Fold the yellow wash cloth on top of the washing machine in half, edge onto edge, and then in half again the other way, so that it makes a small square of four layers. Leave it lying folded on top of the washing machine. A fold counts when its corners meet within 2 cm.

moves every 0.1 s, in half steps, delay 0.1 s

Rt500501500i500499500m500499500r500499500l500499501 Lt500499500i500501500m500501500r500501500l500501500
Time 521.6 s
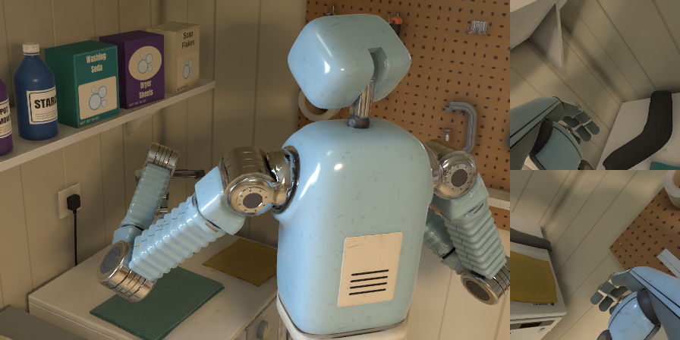C523 R569690613500600500471500596108t516523626i525655627m507655627r489656622l472656603e637678539 L449680612500600500529500404108t516477626i525345627m506345627r489344622l472344603e450666508

R492496502500502500500t500508502i500488500m500488500r500488500l501493503 L506498506500510500500t500492502i500512500m500512500r500512500l500507503
R477492508t500510502i500488500l500491503 L513496516502524499500t500490502l500511503
R459486513503506501500t500510500i500488500m500488500r500488500l500489501 L521494527504532498500t500490500i500512500m500512500r500512500l500514501
R444482518503508501500t500511499i500488500m500488500r500488500l500489499 L528492540504534498500t500489499i500512500m500512500r500512500l500512500
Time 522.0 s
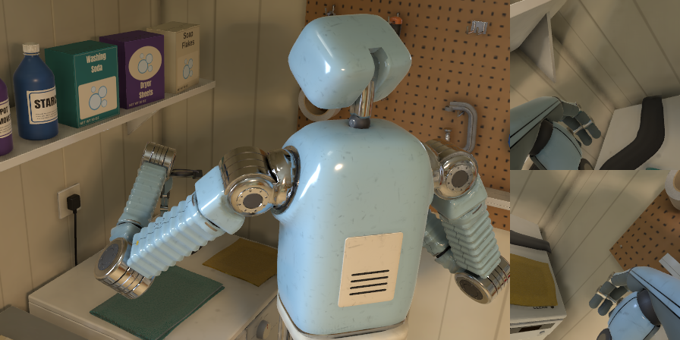C523 R565689614500600500472500596097t516531628i525644627m506644627r489645622l473647607e635679541 L451680615500600501518500402097t516469628i525356627m506356627r489355622l472354607e449664509

R436478520504510500500t500511499i500488500m500488500r500488500l500489499 L533490546504534500500t500489499i500512500m500512500r500512500l500511499
R434476521504510500500t500509499i500488500m500488500r500488500l500489500 L536488547504534500500t500491499i500512500m500512500r500512500l500512500
R436478520503508501500t500507499i500488500m500488500r500488500l500488500 L537488544504534498500t500493499i500512500m500512500r500512500l500512500
R436478520503508501500t500509500i500488500m500488500r500488500l500488500 L537488544504534498500t500491500i500512500m500512500r500512500l500512500
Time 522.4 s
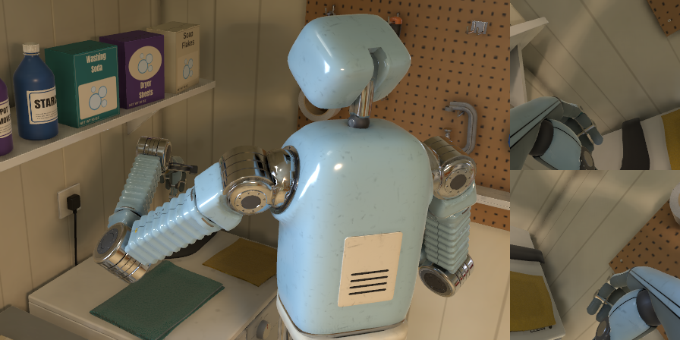C523 R551685619500600503480497598071t516542628i525629627m506629627r489630622l473632606e618682552 L459677625501600503491503400071t516458628i525371627m506371627r489370622l472371606e447660516

R436478520504510500500t500512500i500489500m500489500r500489500l500490500 L536490547504534498500t500488500i500511500m500511500r500511500l500505500
R436476520504510500500t500512500i500495500m500495500r500495500l500495500 L536490547504534498500t500488500i500505500m500505500r500505500l500504500
R434476521504508503500t500512499i500497500m500497500r500497500l500497500 L536488547504534498500t500488499i500503500m500503500r500503500
R434478521504508503500t500501500i500498500l500499500 L535488545504534498500t500499500i500502500
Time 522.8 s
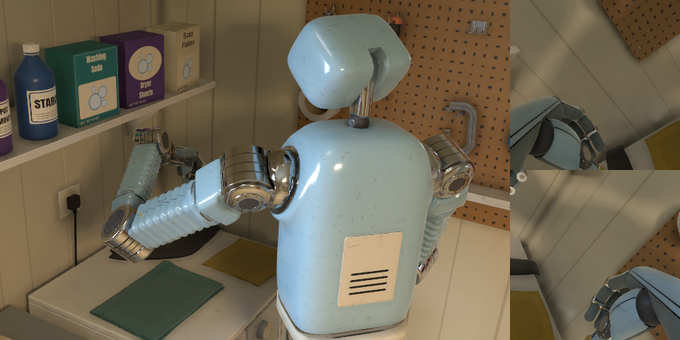C523 R536679623500600506487494599047t516555628i525618627m506618627r489618622l473621606e601682561 L467675635503600504465505407046t516445628i525382627m506382627r489382622l472379606e448656527

R436478520503510501500t500502500i500496500m500497500e435478532 L537490544504534500500t500498500i500504500m500503500
R436478520504508500500t500502500i500499500m500499500 L536490547504534500500t500498500i500501500m500501500
R441478517505508502500t500507500i500498500m500499500 L532490544504534498500t500493500i500502500m500501500
R447482515504508503500t500501500i500501500 L530492539504534498500t500499500i500499500
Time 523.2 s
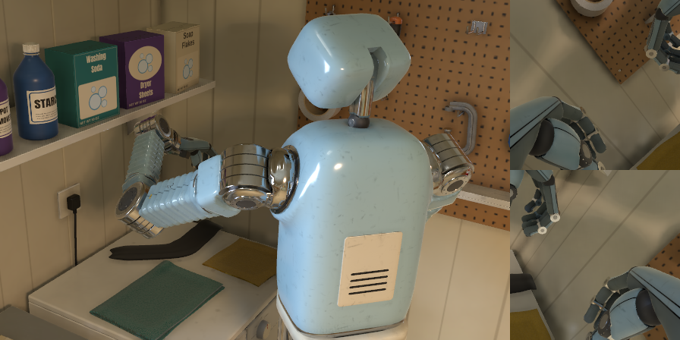C523 R522675628500600509494491599040t516559627i525615627m506616627r489617622l473620606e585677568 L475673646506600505441508420040t516441627i525385627m506384627r489383622l472380606e452650542

R459486513503506501500t500503500i500498500m500499500 L524492528504534500500t500497500i500502500m500501500
R471488509503504501500t500500499i500502500m500501500 L516494521504534500500t500500499i500498500m500499500
R482492505m500501500 L509496513503524501500m500499500
R502502504500500500500 L497502504500500500500
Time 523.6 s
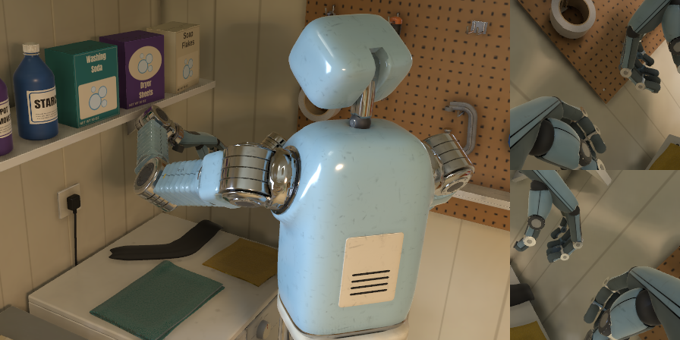C523 R514671630500599511499489599037t516562627i525615627m506616627r489617622l473620606e575672570 L480671650508599506425510435037t516438627i525385627m506384627r489383622l472380606e459641556

R505506502
Rt500499500 Lt500501500
L501500502500500500500
hold
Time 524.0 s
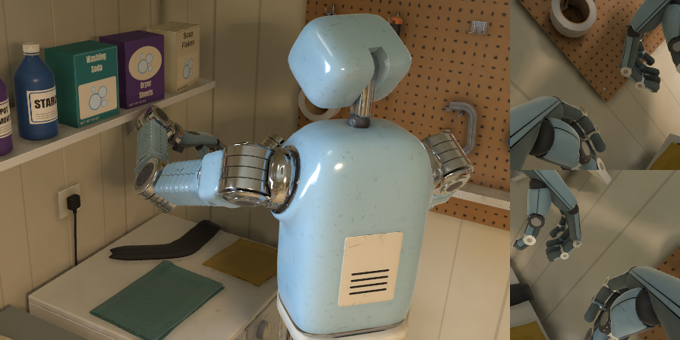C523 R515672631500599510499490599037t516563627i525616627m506616627r489617622l473620606e575673570 L479672651508600506425510435037t516437627i525384627m506383627r489383622l472380606e459641556

hold
L512502493
L527500486
L533500480
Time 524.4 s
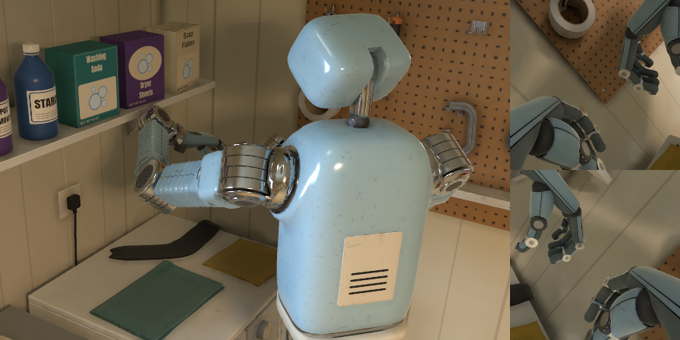C523 R514672631500599510499490599037t516563627i525616627m506616627r489617622l473620606e575673570 L481672650508600506425510435037t516437627i525384627m506383627r489383622l472380606e459642555

L534498480
L525500487
hold
L502500499
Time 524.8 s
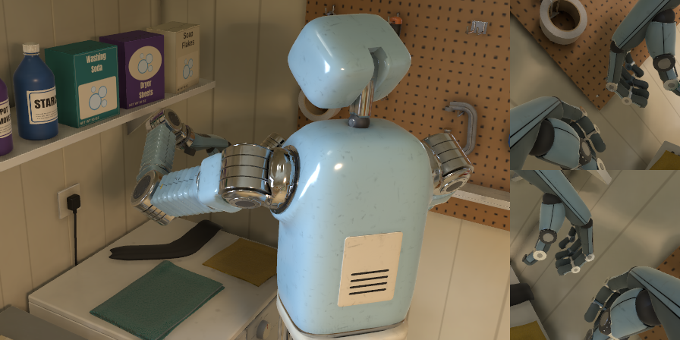C523 R514672631500599510499490599037t516563627i525616627m506616627r489617622l473620606e575673570 L487672647508600506425510435037t516437627i525384627m506383627r489383622l472380606e458646551

hold
hold
R500502500 L500504500
R501512502e499510503 L500512500e501512502
R500522500e499522503 L500520500e501526502
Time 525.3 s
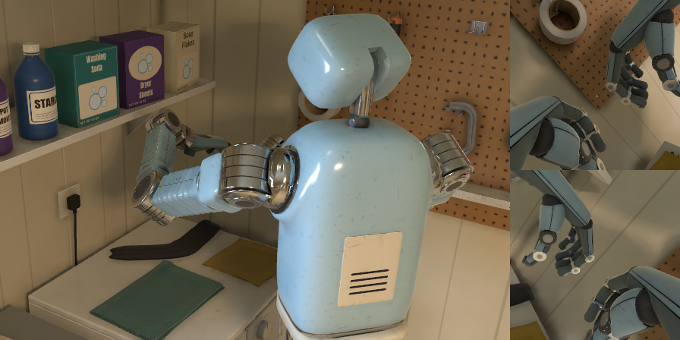C523 R514673631500599510499490599037t516563627i525616627m506616627r489617622l473620606e575673570 L487673647508600506425510435037t516437627i525384627m506383627r489383622l472380606e458647551

R500528500e498532501 L500528500e503534501
R500534500e498536501 L500536500e503540501
R502544499e502542499 L502544499e503546501
R502552499e503546496 L502552499e503548501
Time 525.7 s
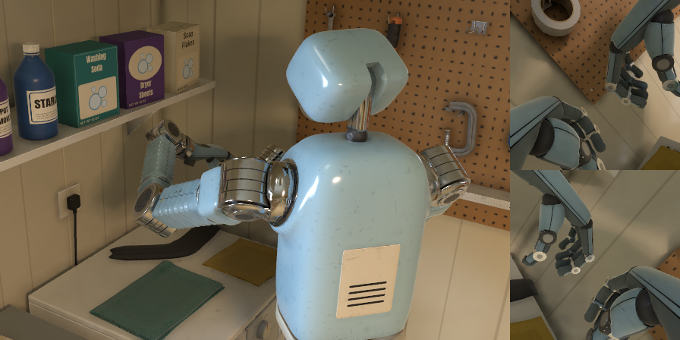C523 R514680631500599510499490599037t516563627i525616627m506616627r489617622l473620606e575679570 L487680647508600506425510435037t516437627i525384627m506383627r489383622l472380606e459654551

R502546499e502544499 L500548500e503546501
R500540500e499540503 L500540500e501544502
R500538500e497540504 L502536499e498542501
R502540499e496542502 L502540499e498544501
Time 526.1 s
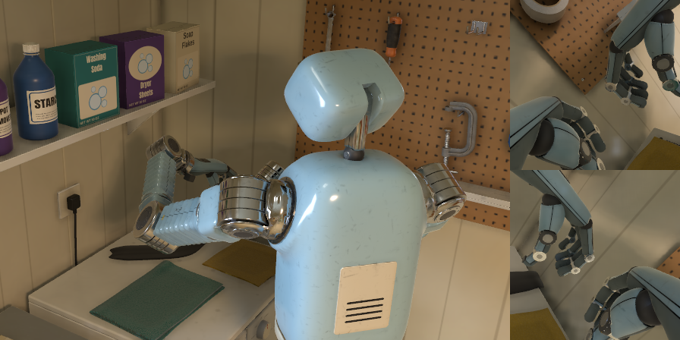C523 R514691631500599510499490599037t516563627i525616627m506616627r489617622l473620606e576689570 L487691647508599506425510435037t516437627i525384627m506383627r489383622l472380606e459664551

R502540499e498542501 L500542500e498544501
R500538500e497540504 L500538500e498542501
R500540500e497540504 L500538500e498544501
R500542500e498542501 L500542500e498546501
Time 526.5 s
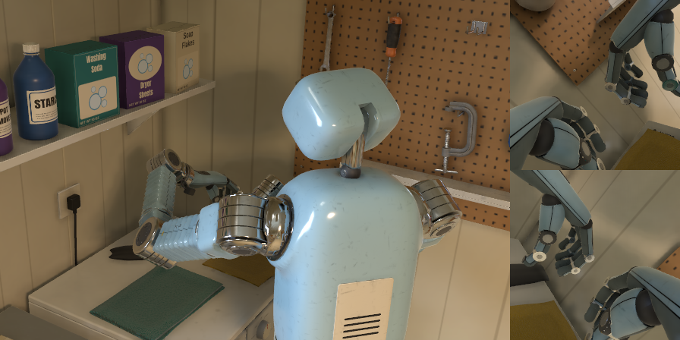C523 R514700631500599510499490599037t516563627i525616627m506616627r489617622l473620606e576699570 L487700647508600506425510435037t516437627i525384627m506383627r489383622l472380606e459674552

R500540500e496542502 L500540500e498544501
R499536498e496540505 L500536500e496542502
R501538497e497542504 L502538499e496544502
R502542499e499544503 L502542499e498546501
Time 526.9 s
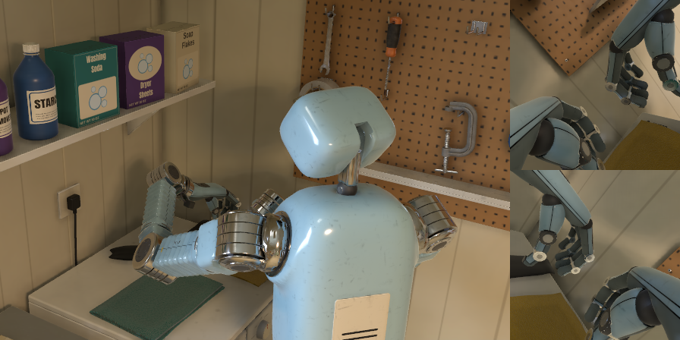C523 R514709631500599510499490599037t516563627i525616627m506616627r489617622l473620606e575708571 L487709647508600506425510435037t516437627i525384627m506383627r489383622l472380606e458684552

R500540500499500498500e497542504 L499540498e496544502
R500538500e496540505 L499536498e496542502
R500538500e497542504 L500538500e496542502
R502538499e498542505 L500538500e496544502
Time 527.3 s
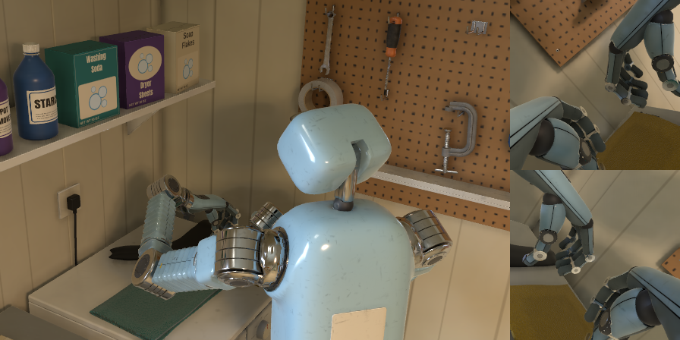C523 R514718631501600510499490599037t516563627i525616627m506616627r489617622l473620606e575718572 L487718647508600506425510435037t516437627i525384627m506383627r489383622l472380606e458694552

R502538499e498542505 L502538499e496544502
R500538500e499542503 L502538499e496544502
R500536500e497542504 L500536500e495542503
R500538500e498542505 L500536500e495544503
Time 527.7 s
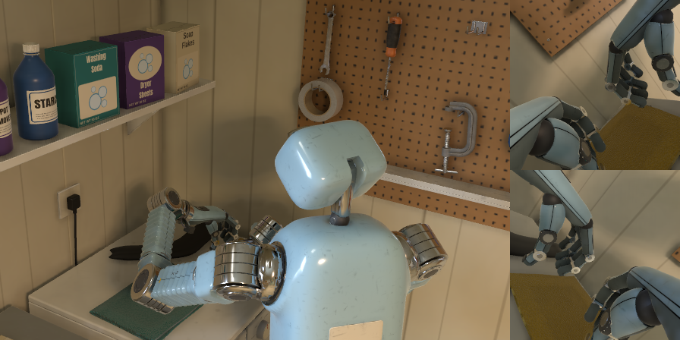C523 R514727631501599510499490599037t516563627i525616627m506616627r489617622l473620606e575727572 L487727647508600506425510435037t516437627i525384627m506383627r489383622l472380606e457705552

R500538500e498542505 L502536499e495544503
R502530499e497540506 L502532499e493542504
R501522497e492538511 L501522497e491538505
R499514498e495524507 L499514498e495526503
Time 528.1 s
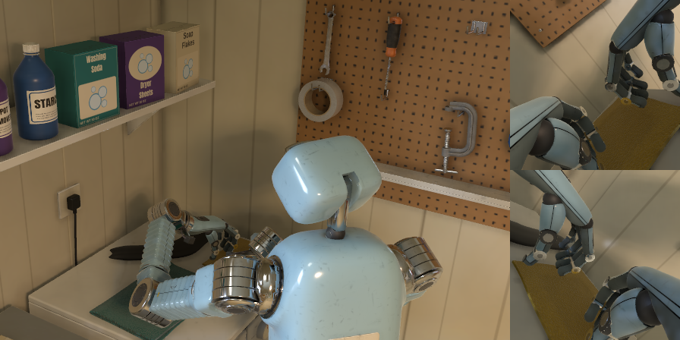C523 R515734631501599510499490599037t516563627i525616627m506616627r489617622l473620606e574736574 L487734647508600506425510435037t516437627i525384627m506383627r489383622l472380606e455714553

Re498510501 L500504500e498508501
R502498499501500502500
hold
hold
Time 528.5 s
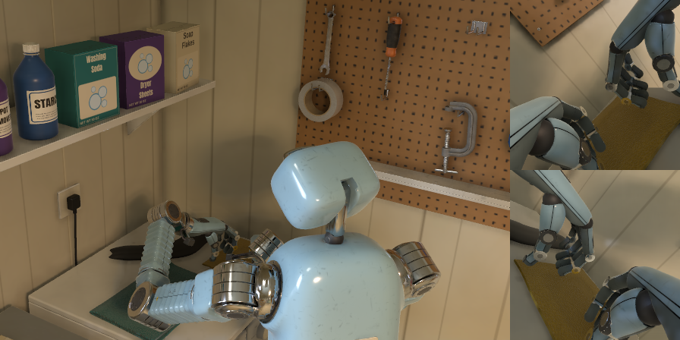C523 R514735631500599510499490599037t516563627i525616627m506616627r489617622l473620606e573740575 L487735647508600506425510435037t516437627i525384627m506383627r489383622l472380606e454717553

hold
R497512495 L485508506500502500500
R494522492 L468516512500504500500
R494526494 L463520515502506499500
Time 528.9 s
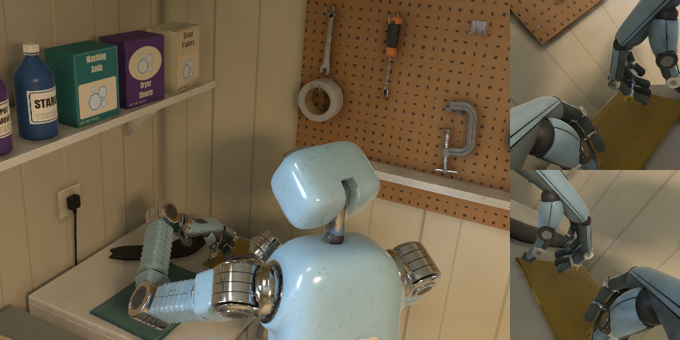C523 R514737630500599510499490599037t516563627i525616627m506616627r489617622l473620606e574740574 L485736648508599506424510436037t516437627i525384627m506383627r489383622l472380606e455717554

R498526496 L468522512
R499522498500498500500 L480524506501504502500
R499516498 L492520502
L500512500
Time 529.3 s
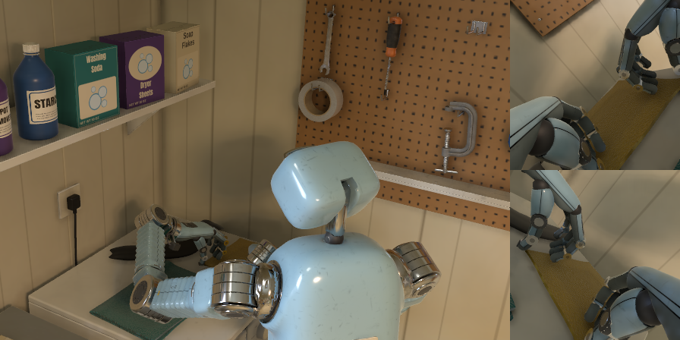C523 R513742630500599510498490599037t516563627i525616627m506616627r489617622l473620606e575742571 L479741650508599507422511439037t516437627i525384627m506383627r489383622l472380606e455714556

hold
hold
hold
R500502500 L500500500
L500502500
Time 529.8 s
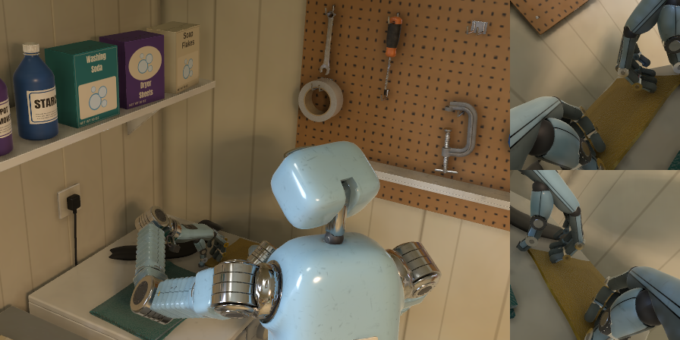C523 R513742630500599510498490599037t516563627i525616627m506616627r489617622l473620606e576742571 L479742650508599507422510439037t516437627i525384627m506383627r489383622l472380606e455715556

R502504499 L500504500
L502504499
R500502500 L502504499
R500502500 L503506501
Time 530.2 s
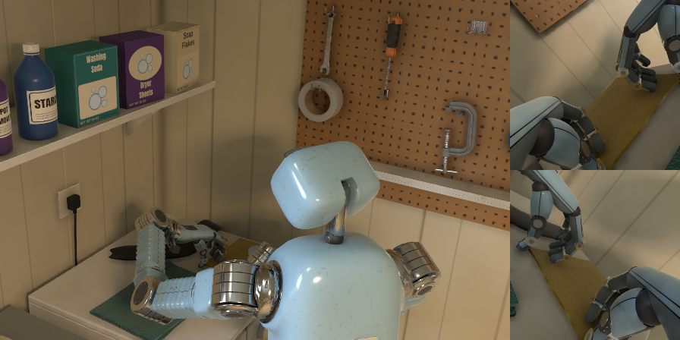C523 R513743630500599510498490599037t516563627i525616627m506616627r489617622l473620606e576742571 L479743650508599507422510439037t516437627i525384627m506383627r489383622l472380606e456715556

R500504500 L501508502t500501500
L500508500
R500504500t500499500
Lt500501500
R501504502t500498500 Lt500502500
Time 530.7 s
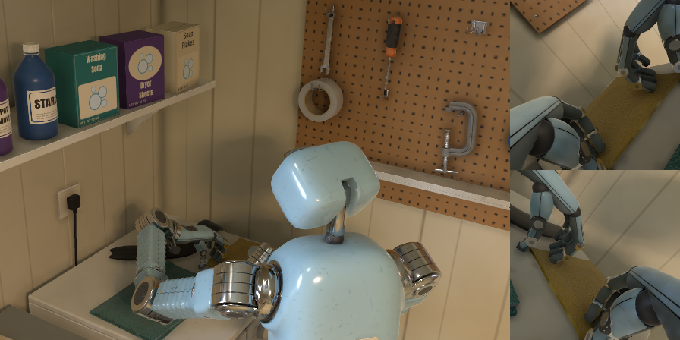C523 R513743630500599511498489599038t516563627i525616627m506617627r489617622l473620606e576742571 L479744651508599507422511439037t516438627i525384627m506384627r489383622l472380606e456715556

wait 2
R500504500t500504499i500495500m500495500r500495500l500495500 Lt500496499i500505500m500505500r500505500l500505500
Rt500505499 L502506499t500495499
R498504501t500505499i500495500m500495500r500495500l500495500 L502506499499500498500i500505500m500505500r500505500l500505500
R498504501t500504502i500495500m500495500r500495500l500495500 L501506497501500497500t500496502i500505500m500505500r500505500l500505500
R498506501502500499500t500504500i500495500m500495500r500495500l500495500 L501506497t500496500i500505500m500505500r500505500l500505500
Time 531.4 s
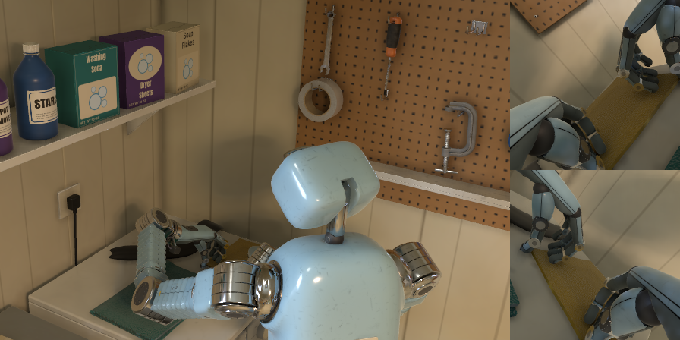C523 R513743630500599511498489599029t516567626i525612627m506613627r489613622l472615606e576742571 L479744651509599507422511439029t516433626i525388627m506388627r489387622l472385606e456715556

R498506501t500505499i500495500m500495500r500495500l500495500 L501508497t500494499i500505500m500505500r500505500l500505500
R497508504t500505499i500495500m500495500r500495500l500495500 L503512501499500498500i500505500m500505500r500505500l500505500
R497506504503502501500i500495500m500495500r500495500l500495500 Li500505500m500505500r500505500l500505500
Ri500495500m500495500r500495500l500495500 L501508497501500497500i500505500m500505500r500505500l500505500
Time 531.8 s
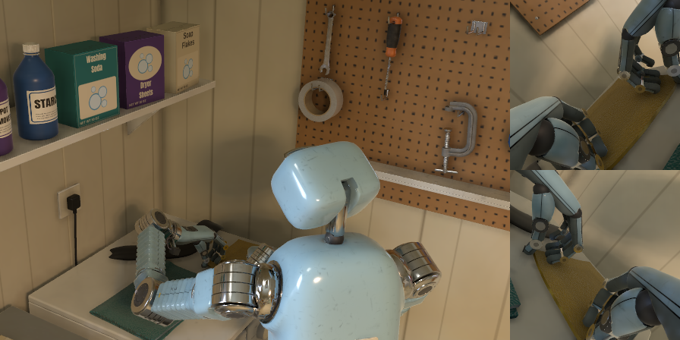C523 R513743630500599512498488599018t516572626i525607627m506607627r489606622l472609606e576742571 L480744650509599508422512439019t516429626i525393627m506393627r489394622l472392606e456716556

R497506499i500495500m500495500r500495500l500495500 L501508497t500498500i500505500m500505500r500505500l500505500
R496506502t500502500i500495500m500495500r500495500l500495500 L501510497i500505500m500505500r500505500l500505500
R497508504502500499500t501506499i500495500m500495500r500495500l500495500 L504512500499500498500t500497499i500505500m500505500r500505500l501505500
R497508504i500495500m500495500r500495500l500495500 Lt500495500i500505500m500505500r500505500l501506500
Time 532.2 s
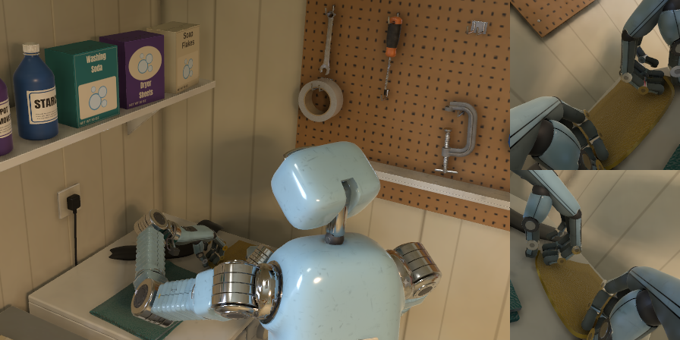C523 R512743630500599513498487599010t515575627i525601627m506601627r489600623l472602606e575742571 L480743650510599508422513439011t516426626i525399627m506399627r489400623l472398606e456716555

R497508504t501500499i500495500m500495500r500495500l500495500 L504510498501500497500i500505500m500505500r500505500l500505500
R497506504503500501500t500497500i500495500m500495500r500495500l500495500 Li500505501m500501500r500505500l500505500
R497504504t501501500i500495500m500495500r500495500l500495500 L504510498t501505501i500505500r500505500l500504500
Rt501504500i500494500m500495500 Li500506500m500500499
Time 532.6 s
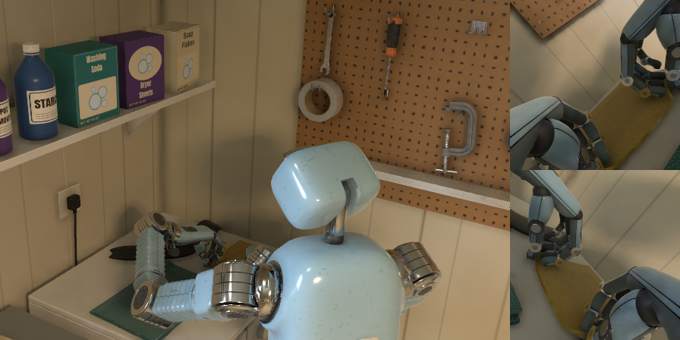C523 R511743631500599515499485599003t516577626i525596627m506596627r489594622l472596606e576742571 L480743650512599509422515439005t515424627i525405627m506401628r489406622l472405606e456717555

R498506501i499494500m500495500 Lt501494498i499501499m500502499
Rt501503498i499498499m500499499 L499510498499500498500t501489497i499502499m500503499
Rt501509497i498493498m500495498 Lt502486496i499503498m500504499
Rt501513495i498491497m499494498
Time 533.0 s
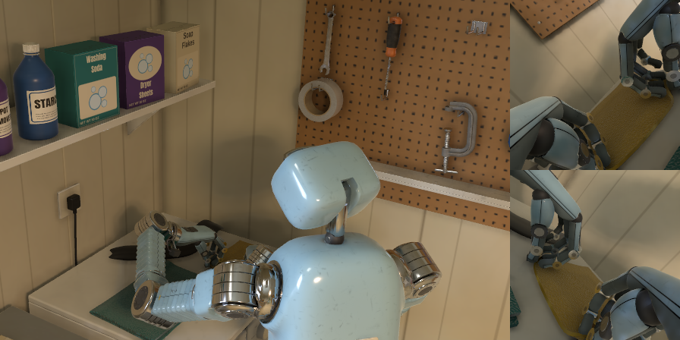C523 R511743631499599515499485599001t516576627i526593628m507593628r489590622l472593606e575742571 L480743650512599509422515439002t516423627i525407627m507401627r489410622l472407606e456717555

Rt502512496
Lt501491497
L500506500
R500498500 L500496500
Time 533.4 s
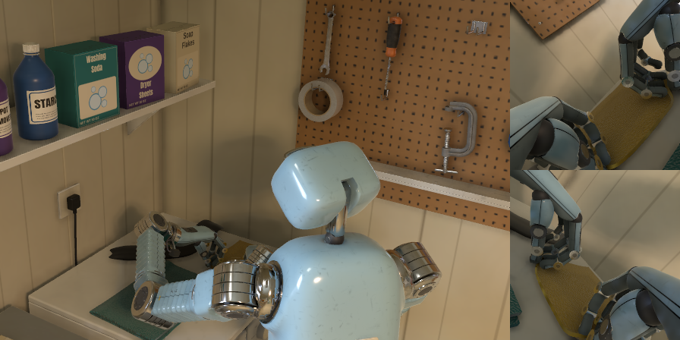C523 R511743631499599515498485599000t515576627i526592627m506593627r489590622l472593606e575742571 L480743650513599509422515439000t516420626i526407627m507401627r489410622l472407606e456717555

R499488498502498499500 L499486498500498500500t501490496i498507498m500505499
R498474496502496499500 L497470495
R497464495500496500500 L496462488500496500500i498507499
R495464491500496500500 L492464484500494500500
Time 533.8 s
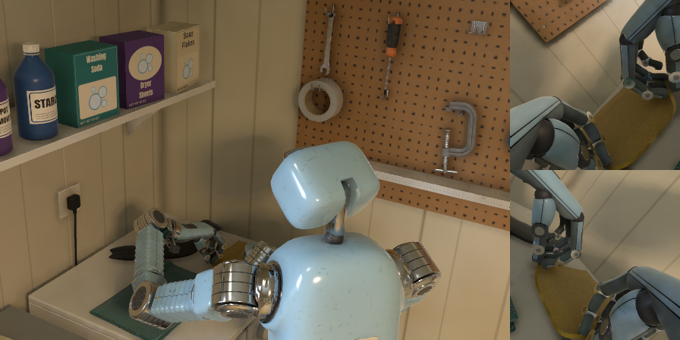C523 R511739630500599515496485599000t515576627i526592627m506593628r489590622l472593606e575742572 L480739649512599509423515438000t516419626i525407627m507403627r489410622l472407606e455717554

R493466486500496500500 L490470481
R492472484500496500500 L489476479500498500500
R492480484 L490482481500498500500
R495490491 L494490489
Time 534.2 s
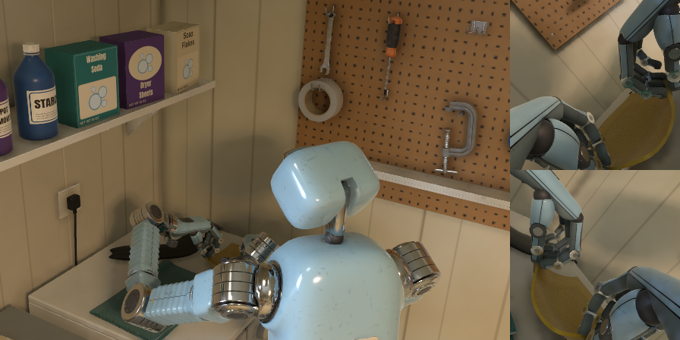C523 R509732627499599515493485599000t515576627i526592627m506593628r489590622l472593606e571740573 L477732645512599510425515436000t515419626i525407627m507404627r489410622l472407606e451716550

hold
R500500500 L500500500
hold
R503498501 L501498502500498500500
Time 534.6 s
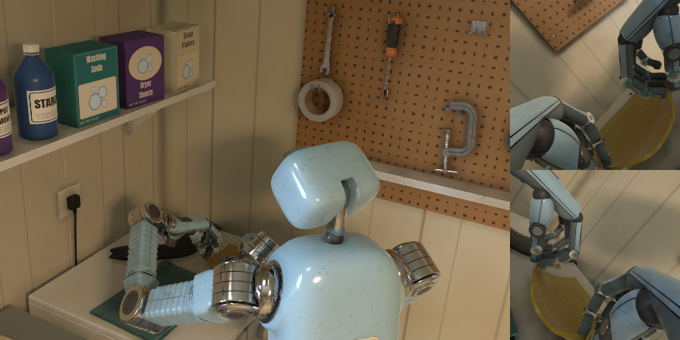C523 R509731627499599515494485599000t515576627i526592627m506593628r489590622l472593606e570739573 L477732644512599510425515436000t515419626i525407627m507404627r489410622l472407606e451716549

R509490513497500499500 L507490517496496502500
R518480529493502499500 L512480535496494505500
R527478542489506501500 L515476549495490507500
R531482549489508501500e497478533 L518480556493488508500
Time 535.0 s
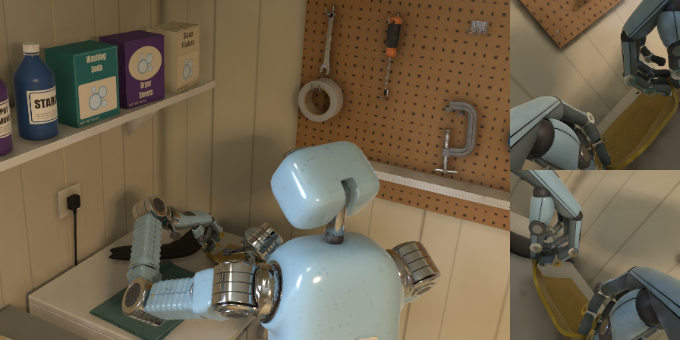C523 R511728631500599511495489599000t515576627i526592627m506593628r489590622l472593606e569738575 L478729649509599508427512432000t515419626i525407627m507404627r489410622l472407606e451714553

R530492557488506499500 L523490560492488506500
R529502559488506499500 L526500561492488506500
R527512556489508501500 L525512559493488508500
R526522554489508501500 L524520558494488510500
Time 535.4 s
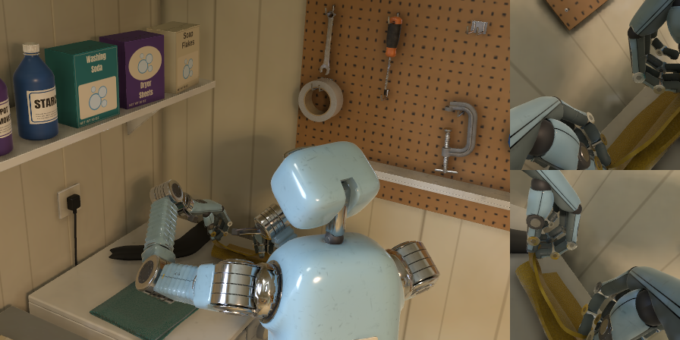C523 R518728643500600501500499600000t515576627i526592627m506593628r489590622l472593606e569733582 L483728662504600501433503426000t515419626i525407627m507403627r489410622l472407606e457706564

R523530551488506499500 L524530553494488510500
R521536548488506499500 L523536549493488508500
R516538539491506500500 L519536540495490507500
R513534529494506501500 L514532531495492507500
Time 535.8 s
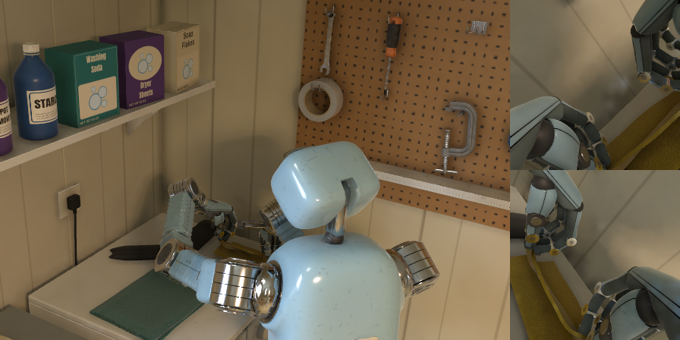C523 R522735654499600492505508600000t515576627i526592627m506593628r489590622l472593606e570731585 L488735673498600495440495420000t515419626i525408627m507403627r489410622l472407606e466700574

R510526519496504500500 L511524521497494506500
R507520512497502499500 L507518512t502491497
R504512507 L501514506501498502500
R501504502
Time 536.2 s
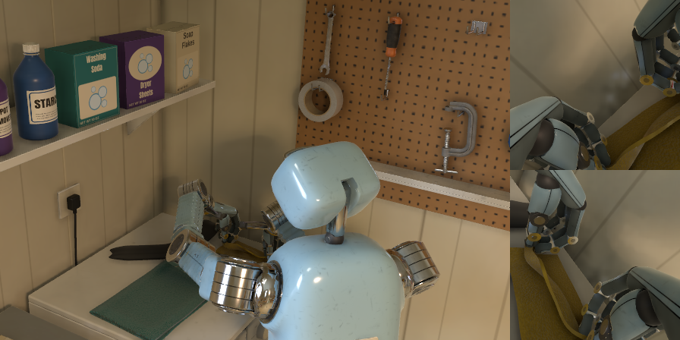C523 R524739658499599488507512599000t515576627i526592627m506593628r489590622l472593606e571731586 L490739678495600492443491418000t515418626i525408627m507402629r489410622l472407606e473696579

Rt502512496 Lt502491497m499506497
L497506499500500500500i498507499
Lt502491496m499507497
Lt502490496i498508498m500507497
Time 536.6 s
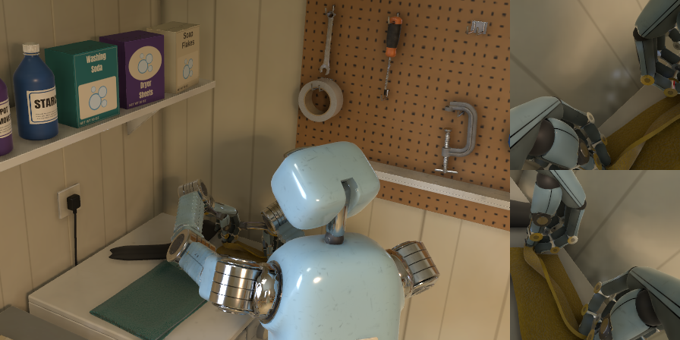C523 R524740658499599489508511599000t515576627i526592627m506593628r489590622l472593606e571731586 L490739678495600492444491418000t515418625i525407627m506402629r489410622l472407606e473696579

hold
hold
R500490496497502499500 L496494497500498500500
R499478494497504499500 L495480496502496499500
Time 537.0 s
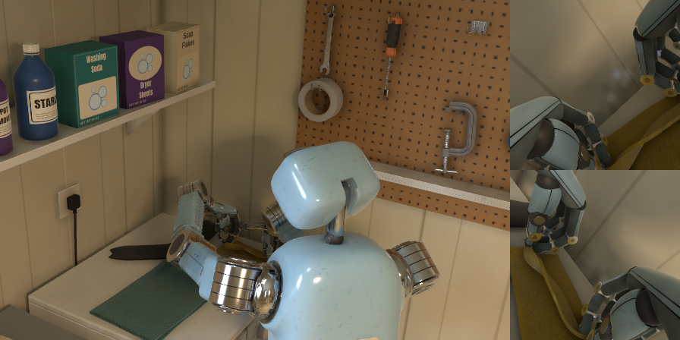C523 R524739658499599488508512599000t515576627i526592627m506593628r489590622l472593606e571731586 L490739678495600492444490418000t515418625i525408627m507403629r489410622l472407606e473696579

R495470491500504500500 L494470492502494499500
R493468486500506500500 L492464489502492499500
R491468480500506500500 L490462485502492499500
R492470477499506498500 L486464482502494499500
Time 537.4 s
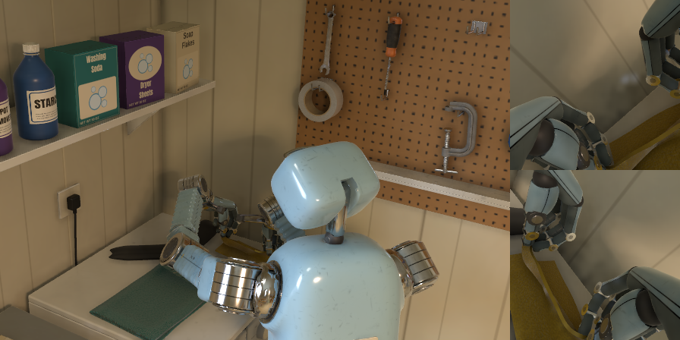C523 R523733655498599488512512598000t515576627i526592627m506593628r489590622l472593606e568729587 L489732676496600493448492415000t515418625i525408627m507404628r489410622l472407606e470698577

R493478479499504498500 L488472481502494499500
R493484483500502500500 L490480485502496499500
R497492490500502500500 L494490492
hold
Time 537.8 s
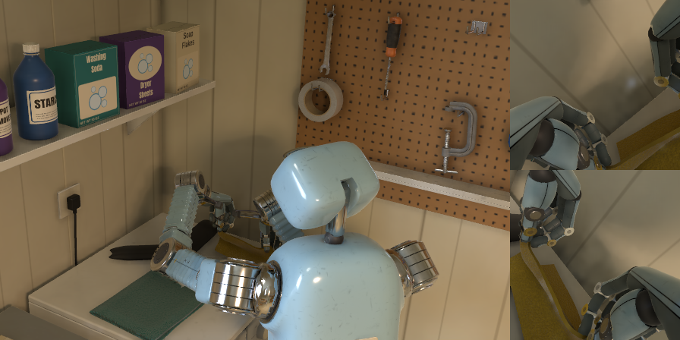C523 R521728651498599488515512598000t515576627i526592627m506593628r489590622l472593606e565727587 L486727673497600494452493413000t515418625i525408627m507404628r489410622l472407606e465699573

R500500500
hold
R503500501 L503498501500498500500
R508502507497500499500 L511500512
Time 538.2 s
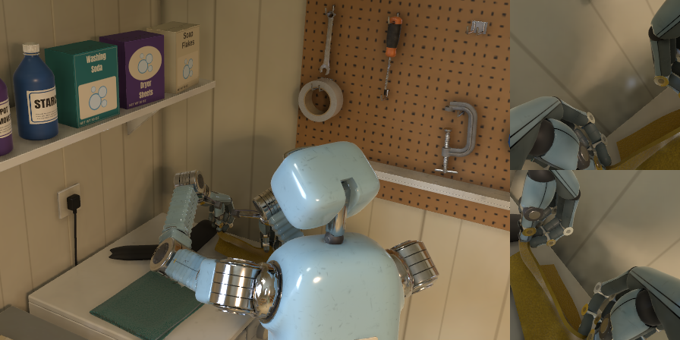C523 R521728651498599488515512598000t515576627i526592627m506593628r489590622l472593606e564727587 L486727673497600494452493413000t515418625i525408627m507404628r489410622l472407606e464699573

R515506515497502499500 L522504525499496503500
R519514519498502501500 L529510534499494503500
R521520518496504502500 L534512539498492501500
R515526515 L532524535498492501500
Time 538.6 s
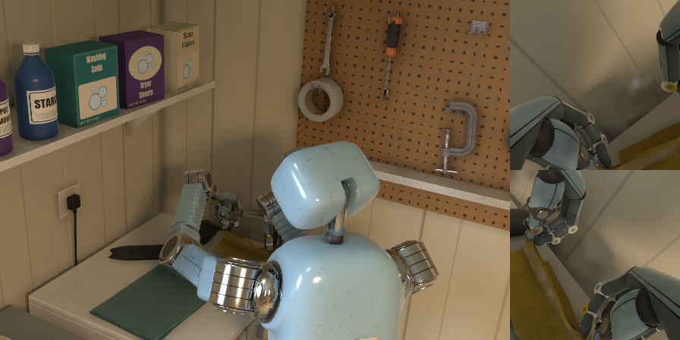C523 R524731655498599486517514598000t515576627i526592627m506593628r489590622l472593606e566727588 L491728679497600492455492411000t515418625i525408627m507404628r489410622l472407606e469697577

R510532511497502499500 L527534529501492502500
R507530505496504500500 L517540518501494502500
R504526503 L508536511501494502500
R503520501 L504528507
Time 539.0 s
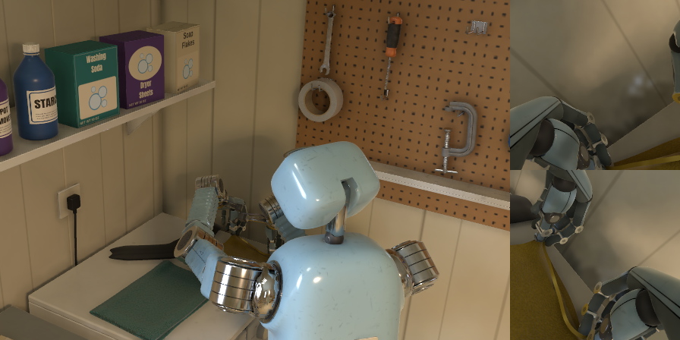C523 R526737657497598483519517597000t515576627i526592627m506593628r489590622l472593606e568728587 L496736684496600491460490409000t515418625i525408627m507404628r489410622l472407606e478695581

R502514499500502500500 L505520504500498500500
R500506500 L504510503
R500502500
hold
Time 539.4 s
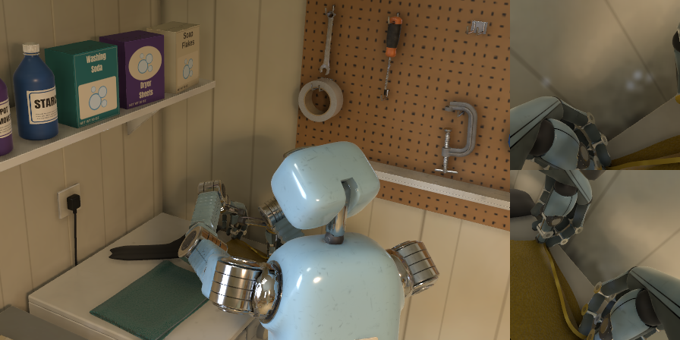C523 R526740657497598483520517596000t515576627i526592627m506593628r489590622l472593606e568729586 L497739685496600491462490408000t514418625i525408627m507403629r489410622l472407606e480695582

L499504498
Ri498494498m500495498
R503500501t502506498i499501499m500501499r500506501l500506501 L500502500t502497499i499500500m500500498r500494501l499494501
R504498503t501495501i500513501m501514500r500512501l500517501e508498507 L501500502t502509502i501486501m500489499r500488501l499487502
R504498503t502490500i500519500m500521499r500525500l500523500 L502500504t502515502i500479501m500483499r500475500l500479500
